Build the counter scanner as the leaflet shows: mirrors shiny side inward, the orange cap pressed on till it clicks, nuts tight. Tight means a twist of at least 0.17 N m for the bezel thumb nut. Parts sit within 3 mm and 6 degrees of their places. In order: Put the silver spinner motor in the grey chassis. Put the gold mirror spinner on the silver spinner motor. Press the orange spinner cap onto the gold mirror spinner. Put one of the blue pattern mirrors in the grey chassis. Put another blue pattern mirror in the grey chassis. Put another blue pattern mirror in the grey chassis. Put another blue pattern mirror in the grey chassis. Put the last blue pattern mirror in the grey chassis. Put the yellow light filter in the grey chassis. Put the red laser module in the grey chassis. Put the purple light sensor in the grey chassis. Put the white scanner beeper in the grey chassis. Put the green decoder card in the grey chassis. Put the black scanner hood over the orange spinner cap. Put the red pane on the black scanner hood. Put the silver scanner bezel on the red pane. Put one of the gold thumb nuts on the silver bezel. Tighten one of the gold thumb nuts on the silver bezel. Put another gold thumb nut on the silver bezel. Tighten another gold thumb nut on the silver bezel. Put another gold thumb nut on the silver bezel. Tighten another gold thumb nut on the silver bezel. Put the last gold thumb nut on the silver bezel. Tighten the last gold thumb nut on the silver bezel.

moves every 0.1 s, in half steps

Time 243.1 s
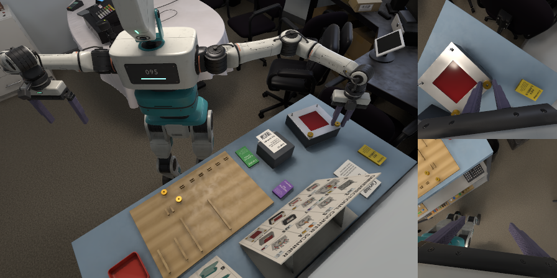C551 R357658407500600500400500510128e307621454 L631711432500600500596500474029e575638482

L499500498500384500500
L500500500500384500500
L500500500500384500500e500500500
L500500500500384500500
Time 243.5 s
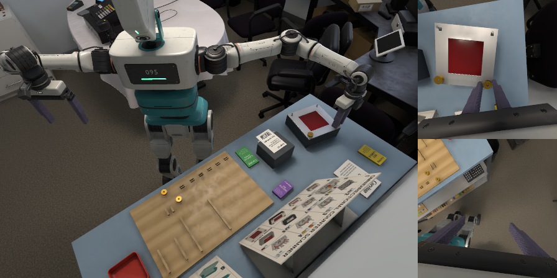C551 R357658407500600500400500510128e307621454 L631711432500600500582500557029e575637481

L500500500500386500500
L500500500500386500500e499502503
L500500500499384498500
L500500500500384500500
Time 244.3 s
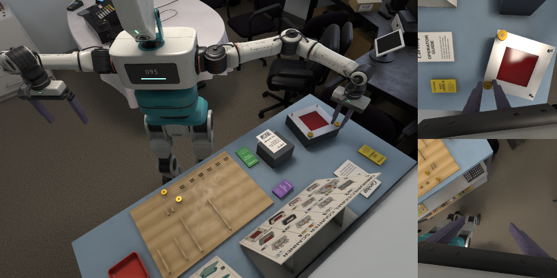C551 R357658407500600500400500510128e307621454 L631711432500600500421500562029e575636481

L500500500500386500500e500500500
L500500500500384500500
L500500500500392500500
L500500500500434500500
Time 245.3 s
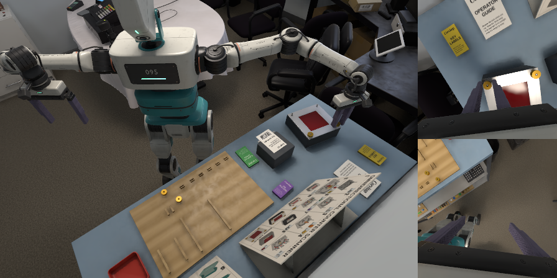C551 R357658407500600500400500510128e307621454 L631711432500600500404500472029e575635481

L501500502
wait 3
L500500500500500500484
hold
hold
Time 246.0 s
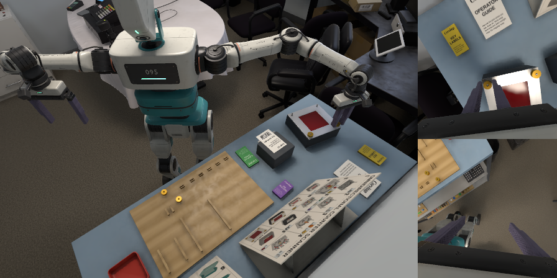C551 R357658407500600500400500510128e307621454 L631711432500600500404500472029e575635481

hold
hold
hold
L500500500500514500500
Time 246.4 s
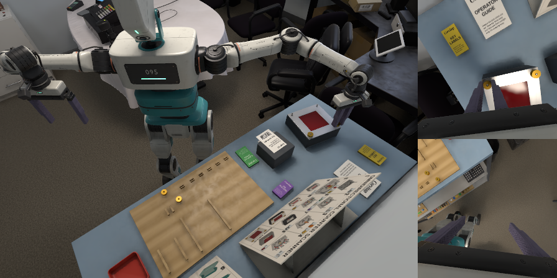C551 R357658407500600500400500510128e307621454 L631711432500600500404500473022e575635481

L500500500500538500500e502506499
L500502500500566500500
L500502500500592500500
L500502500500610500500e502506499
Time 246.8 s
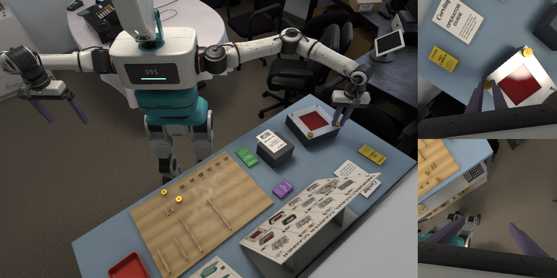C551 R357658407500600500400500510128e307621454 L631711432500600500404500529022e575635481

L500502500500616500500
L500502500500616500500
L500502500500616500500e499504503
L500502500500616500500
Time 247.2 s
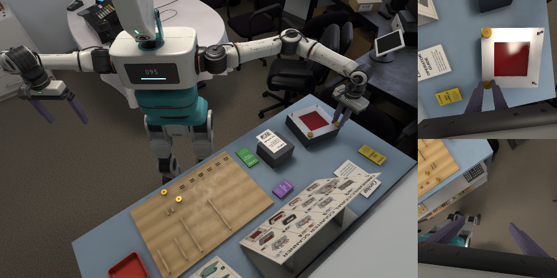C551 R357658407500600500400500510128e307621454 L631711432500600500461500592022e575636482

L500502500500616500500
L500502500500616500500e500504500
L500502500500616500500
L500502500500616500500
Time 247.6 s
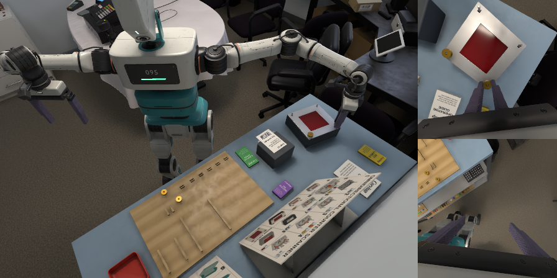C551 R357658407500600500400500510128e307621454 L631711432500600500546500589022e575637482

L500502500500616500500e499504503
L500502500500616500500
L500502500500616500500
L500502500500616500500e499506503
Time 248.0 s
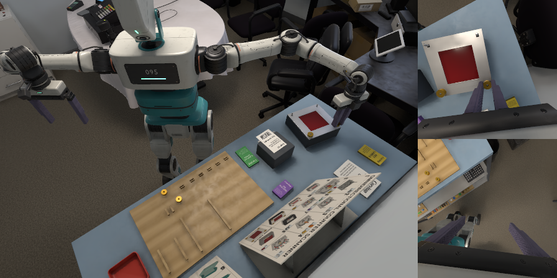C551 R357658407500600500400500510128e307621454 L631712432500600500598500521022e575637482

L500502500500616500500
L500502500500616500500
L500502500500616500500
L500502500500616500500e501508502
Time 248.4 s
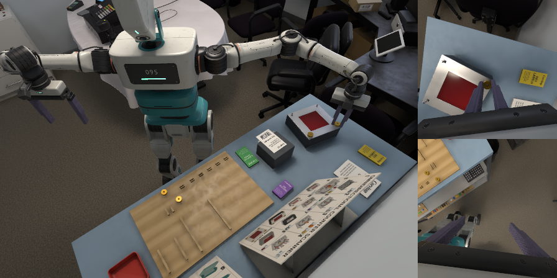C551 R357658407500600500400500510128e307621454 L631712432500600500578500438022e575637482

L500502500500616500500
L500502500500616500500
L500502500500616500500
L500502500500616500500e498506505
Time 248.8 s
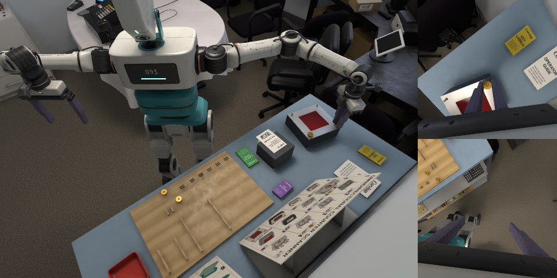C551 R357658407500600500400500510128e307621454 L631712432500600500502500400022e575638482

L500502500500616500500
L500502500500590500500
L500502500500544500500
hold
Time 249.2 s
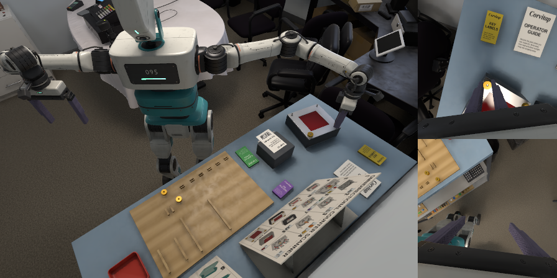C551 R357658407500600500400500510128e307621454 L631712432500600500452500412022e575638482

hold
L500502500500496500514
L500502500500490500507
L500502500500472500500
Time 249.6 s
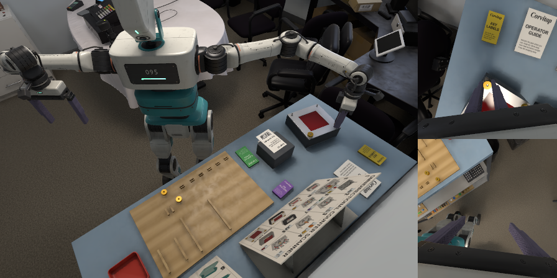C551 R357658407500600500400500510128e307621454 L631712432500600500456500410028e575638482

L500502500500448500500
L500500500500418500500e502504499
L500498500500396500500
L500500500500386500500
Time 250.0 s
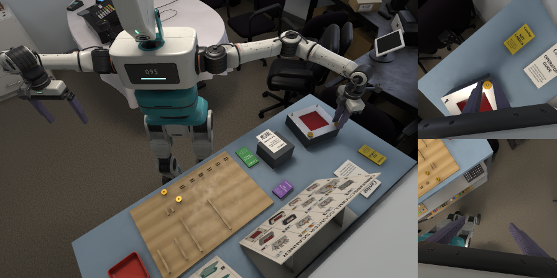C551 R357658407500600500400500510128e307621454 L631712432500600500520500402029e575638482

L500500500500384500500e500500500
L500500500498384501500
L500500500498384501500
L500498500500384500500e499500503
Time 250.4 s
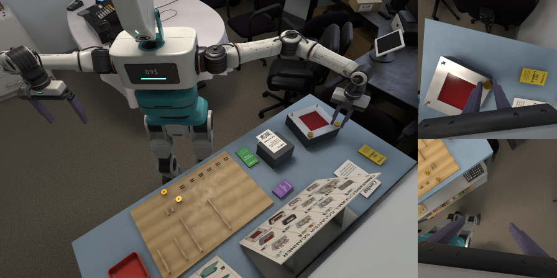C551 R357658407500600500400500510128e307621454 L631712432500600500589500454029e575637482

L500498500500386500500
L500500500500386500500
L500500500500384500500e499500503
L499500498500384500500
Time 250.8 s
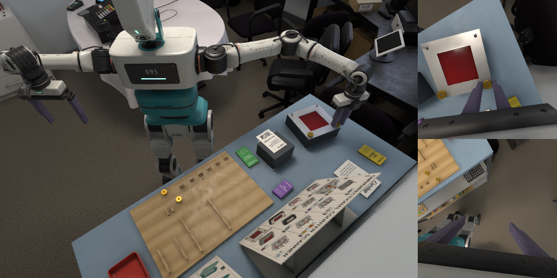C551 R357658407500600500400500510128e307621454 L631712432500600500592500538029e575637482

L500502500500384500500
L500500500500384500500e500496500
L500500500500386500500
L500500500500386500500e499502503
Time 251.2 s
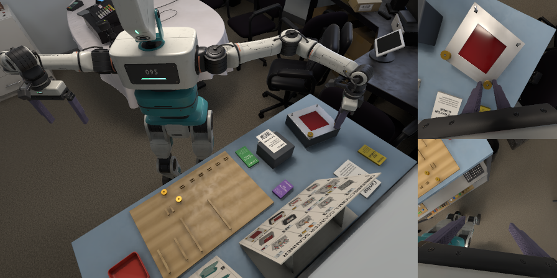C551 R357658407500600500400500510128e307621454 L631712432500600500540500591029e575637482

L500500500500384500500
L500500500500384500500
L501500502500384500500e499498503
L500500500500384500500
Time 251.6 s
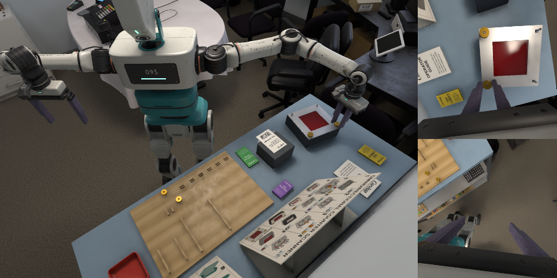C551 R357658407500600500400500510128e307621454 L631712432500600499446500584029e575636482

L500500500500386500500
L499500498500386500500e500500500
L500500500500384500500
L500500500500384500500
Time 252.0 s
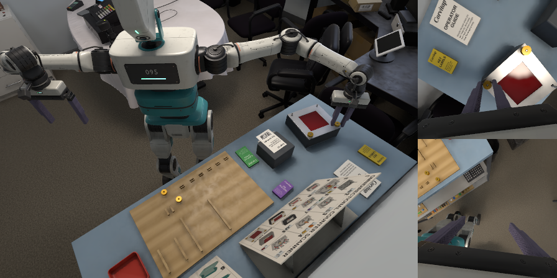C551 R357658407500600500400500510128e307621454 L631712432500600500403500523029e575636482

L500500500500392500500e501498497
L500500500500434500500
L500500500500476500500
hold
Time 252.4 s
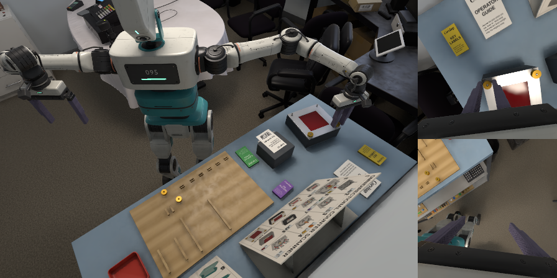C551 R357658407500600500400500510128e307621454 L631712432501600500404501471029e575635482

hold
L500500500501502502484
hold
hold
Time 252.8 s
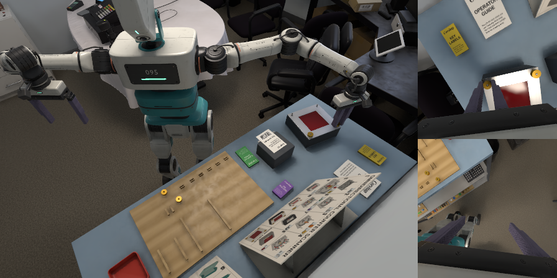C551 R357658407500600500400500510128e307621454 L631712432500600500404500472023e575635481

hold
L500500500500504500500
L500500500500524500500
L500500500500550500500
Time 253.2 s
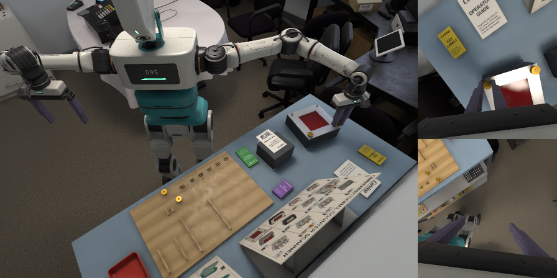C551 R357658407500600500400500510128e307621454 L631712432500600500401500485022e575635481

L500500500500580500500
L500500500500604500500e498506505
L500500500500614500500
L500500500500616500500
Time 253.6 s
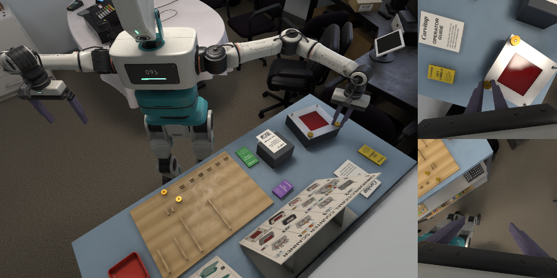C551 R357658407500600500400500510128e307621454 L631712432500600500413500549022e575636481

L500500500500616500500e498506505
L500500500500616500500
L500500500500616500500
L500500500500616500500
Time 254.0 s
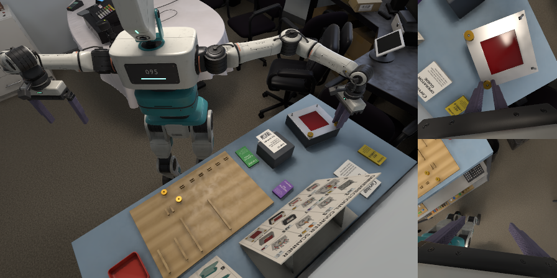C551 R357658407500600500400500510128e307621454 L631712432500600500493500600022e575636482

L500500500500616500500e502506499
L500500500500618500500
L500500500500618500500
L500500500500616500500e502506499
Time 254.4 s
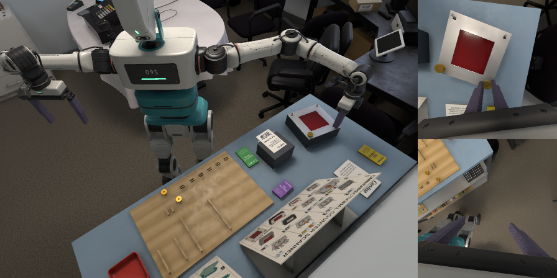C551 R357658407500600500400500510128e307621454 L631712432500600500573500568022e575637482

L500500500500616500500
L500500500500616500500
L500500500500616500500
L500500500500616500500e499506503
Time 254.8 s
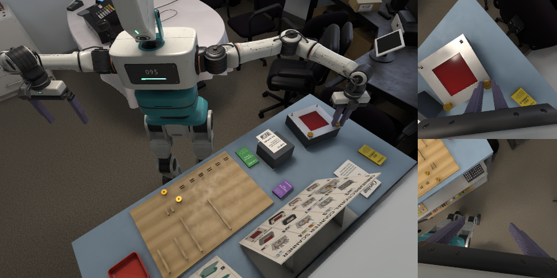C551 R357658407500600500400500510128e307621454 L631712432500600500599500487022e575637482

L500500500500616500500
L500500500500616500500
L500500500500616500500e500504500
L500500500500616500500
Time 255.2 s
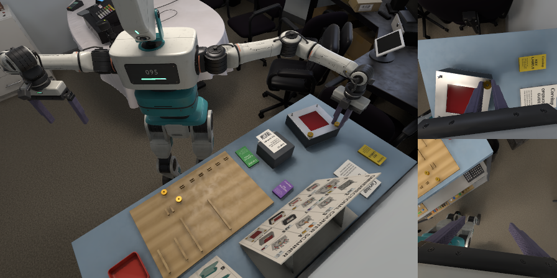C551 R357658407500600500400500510128e307621454 L631712432500600500553500415022e575638482

L500500500500618500500
L500502500500618500500e499504503
L500502500499616498500
L500502500500608500500
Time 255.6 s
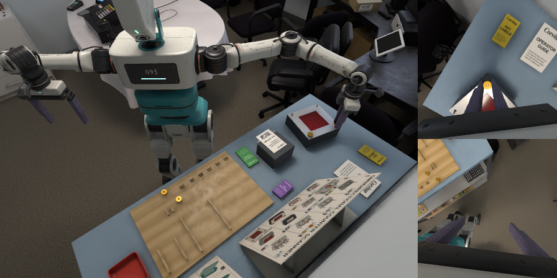C551 R357658407500600500400500510128e307621454 L631712432500600500479500402022e575639482

L500502500500568500500
hold
hold
hold
L500500500500498500514
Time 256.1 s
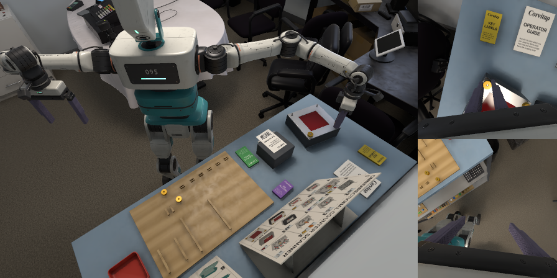C551 R357658407500600500400500510128e307621454 L631712432500600500451500413022e575638482

L500500500500492500507
L500500500500472500500
L500500500500448500500e502504499
L500500500500418500500
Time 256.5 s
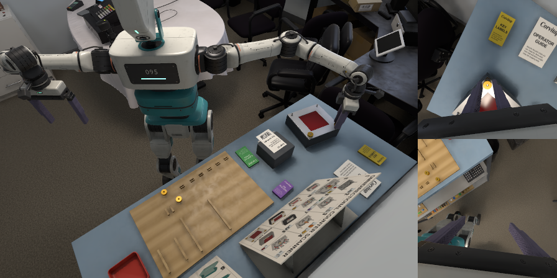C551 R357658407500600500400500510128e307621454 L631712432500600500478500402029e575638482

L500500500500396500500
L500500500500388500500e502502499
L500500500500386500500
L500500500500384500500
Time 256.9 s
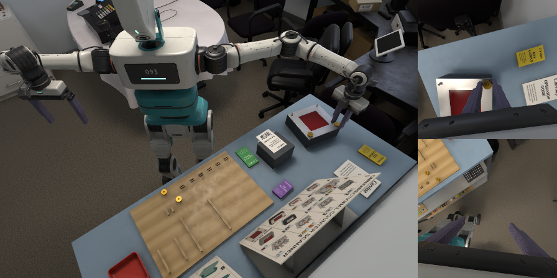C551 R357658407500600500400500510128e307621454 L631712432500600500559500419029e575638482

L500500500500384500500e500498500
L500498500500384500500
L500498500500384500500
L500500500500384500500e499504503
